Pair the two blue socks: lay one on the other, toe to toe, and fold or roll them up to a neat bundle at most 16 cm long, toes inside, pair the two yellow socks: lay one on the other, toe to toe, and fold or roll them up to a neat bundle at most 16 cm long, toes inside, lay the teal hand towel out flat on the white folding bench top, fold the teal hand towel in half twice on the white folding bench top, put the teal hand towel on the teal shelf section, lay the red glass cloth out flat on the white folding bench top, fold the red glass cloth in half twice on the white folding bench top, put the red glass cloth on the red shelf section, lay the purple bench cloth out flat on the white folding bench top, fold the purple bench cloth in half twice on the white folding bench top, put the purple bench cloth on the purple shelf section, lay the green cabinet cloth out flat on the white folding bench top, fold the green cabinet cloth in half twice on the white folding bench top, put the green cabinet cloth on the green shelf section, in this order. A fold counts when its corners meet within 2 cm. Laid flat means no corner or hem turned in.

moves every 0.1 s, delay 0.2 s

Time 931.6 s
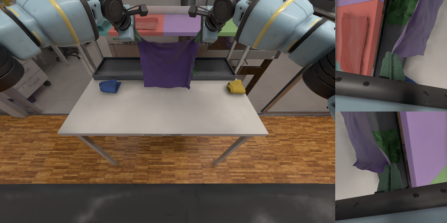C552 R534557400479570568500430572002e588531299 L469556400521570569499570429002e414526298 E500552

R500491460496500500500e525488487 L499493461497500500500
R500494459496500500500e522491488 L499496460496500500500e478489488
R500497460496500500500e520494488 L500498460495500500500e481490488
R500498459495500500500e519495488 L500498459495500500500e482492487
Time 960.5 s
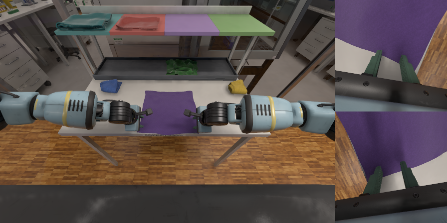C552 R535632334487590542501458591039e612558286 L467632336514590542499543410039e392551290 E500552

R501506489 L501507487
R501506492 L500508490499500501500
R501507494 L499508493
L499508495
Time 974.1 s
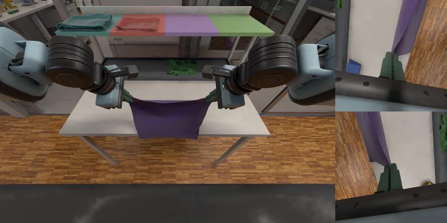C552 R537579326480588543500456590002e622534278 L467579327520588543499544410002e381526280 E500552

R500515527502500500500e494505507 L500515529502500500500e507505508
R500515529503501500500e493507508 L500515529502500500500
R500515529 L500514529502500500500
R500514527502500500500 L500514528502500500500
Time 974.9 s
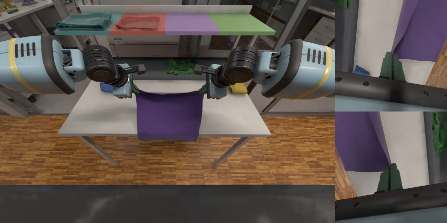C552 R537590349480586547501452588002e616539284 L468590350520586547499548412002e388532287 E500552

R501508526502500500500 L500507526502500500500e511503507
R501507526 L500508526502500500500e512503507
R501506526502500500500 L500507526502500500500e512504508
R500508524 L500508523
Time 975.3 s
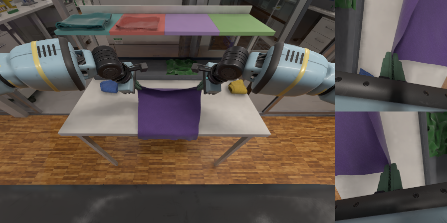C552 R537594360480585549500450586002e611542288 L468594361521585549498550414002e393536290 E500552

R500506522502500500500 L500505522502500500500
R500502520e490499505 L500502519
R500504515 L500504515
R500502511501501500500 L500502512501499500500
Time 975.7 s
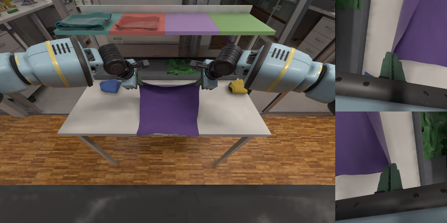C552 R537596370480584551500448585002e607544291 L468596371521584551498552415002e398537293 E500552

R500503507 L500503507
L500500503
R500499501
L500500500
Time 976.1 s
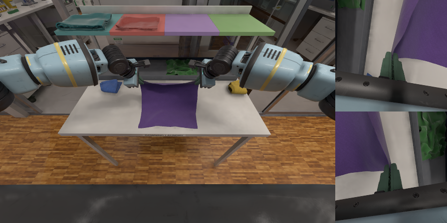C552 R537598375480583552501447585002e603545292 L468598376520583551499553415002e401539295 E500552

hold
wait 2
R499501496 L500501495
R498502490501499501500 L499501489501501500500
R498503483502499501500 L498502483502501500500
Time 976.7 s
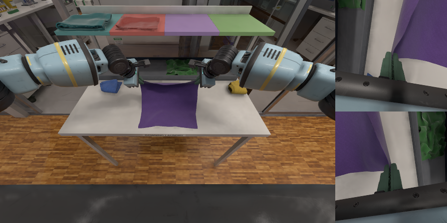C552 R537598375480583552501447585002e603545293 L468598376520583552499553415002e401539295 E500552

R498503479 L498503478
R498504477502500500500 L499504475502500500500
R499505478502500500500 L499505477502500500500
R499506479502500500500 L500507479502500500500
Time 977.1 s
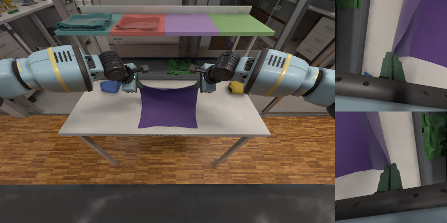C552 R536599367479582554501445584002e607546290 L467599368521582553498555416002e396539293 E500552

R500508482502500500500 L500509482502500499500
R500512483503500500500e508504494 L500512483503500500500e492504495
R500514484503500500500 L500514484503500500500
R499515484504500500500 L500515484504500500500
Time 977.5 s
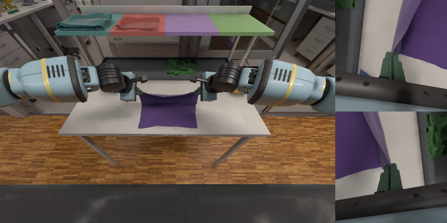C552 R536602359479580557501442582002e612548287 L467602359521580556499558418002e391541290 E500552

R499517484504500500500 L499517484504500500500
R499518485504500500500 L499518485504500500500
R499517486504500500500 L500518486504500500500
R500516487504500500500 L501517486504500500500
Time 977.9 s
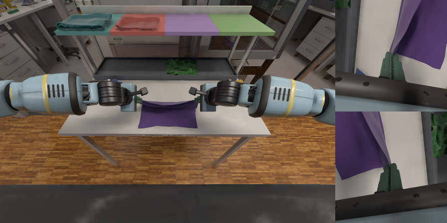C552 R536609352479576561501438578002e615551284 L467609352521577561499562422002e388545287 E500552

R501515487504500500500 L501515487505500500500
R500513488505500500500 L500513488505500500500
R500513488505500500500 L500512489505500500500
R500512489505500500500 L500511490505500500500
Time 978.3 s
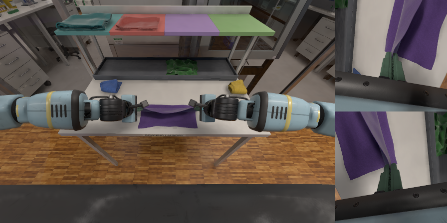C552 R536616346479573566501433574002e617557282 L467616346521573566499567426002e386551286 E500552

R500511490505500500500 L500511490504500500500
R500510491505500500500 L500511490504500500500
R500510491505500500500 L499511491505500500500
R500510491504500500500 L499510492505500500500
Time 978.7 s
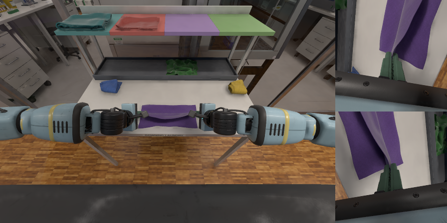C552 R536621342479567571501428569002e618563279 L467621342521568570499572431002e385557283 E500552

R500509492504500500500 L500509492505500500500e499509497
R500509493505500500500e500508497 L500509492505500500500
R500510493505500500500 L500510492505500500500
R500510493505500500500 L499510493505500500500
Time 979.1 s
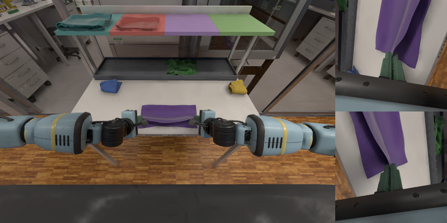C552 R536625338479563575501423564002e618568277 L467625338521563575499577436002e384562282 E500552

R500509493506500500500 L500510493505500500500
R500509493505500500500 L500509493505500500500
R500508494504500500500 L500507494505500500500
R500506496503500500500 L500506495504500500500
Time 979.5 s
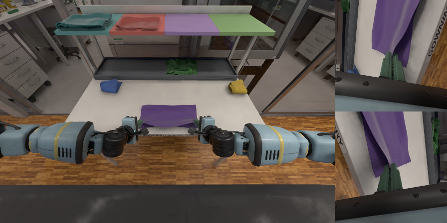C552 R536629335479557580501418558002e618572275 L467629335521557579499581442002e384567280 E500552

R500504497503500500500 L500504497
R500502498 L500502499
hold
hold
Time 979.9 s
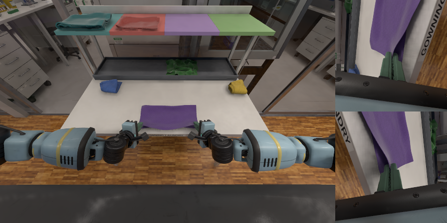C552 R536631333479553582501416554002e618575273 L467631333521554582499584445002e384571278 E500552

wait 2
R501499500 L499499500
R502499500 L498499500
R502499499499500499500 L497499500
R502499499 L498499500
L498499500
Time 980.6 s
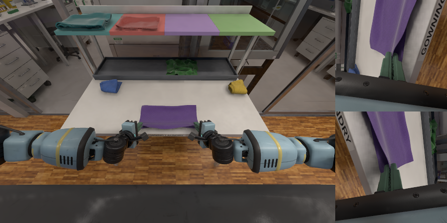C552 R536631333479553582501416554002e619575272 L466631333521554582499584445002e384571278 E500552

hold
hold
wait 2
R501500501500501500515 L499499501500499500515
R501499502501501500511 L499499501500499500511
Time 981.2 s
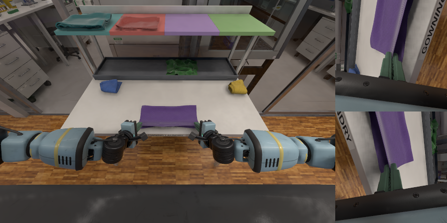C552 R536631332479554582500416555002e619575272 L466631333522554582499584445002e383571277 E500552

R499498502501501500500 L500498502
R499498502500501500507 L501497502500500500506
R499498502 L501496502
R500497503500500500508 L501496502500500500511
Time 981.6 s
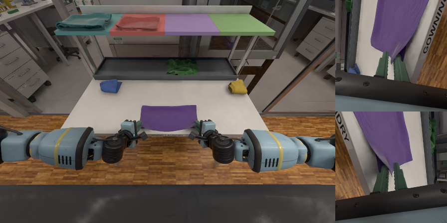C552 R536630333480553582501416554013e619575273 L466630333521554582499584445013e383571278 E500552

R500496502 L500497502
R501497502 L500497501
R500498500
R500499497 L500499498
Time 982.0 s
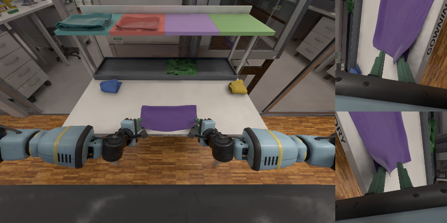C552 R536629334481553582501416554026e618574273 L466629334521554582499584445026e384570278 E500552

R500499494 L500500495
R500499493500500500504 L500500492500500500505
R499499491 L500500491
R499500490 L500500491e499500499
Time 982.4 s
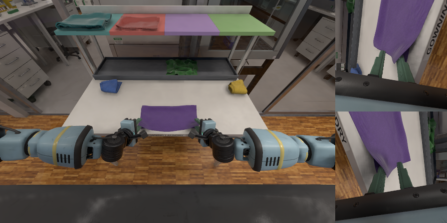C552 R536628333481553582501416554026e619574273 L466628333521554582499584445026e383570278 E500552

R500501491 L500500491501500500497e500500499
R500500492 L500499491500500500500
R500497492498500500500 L500496491497500500504
R500494491495500500505 L500493492495500500507
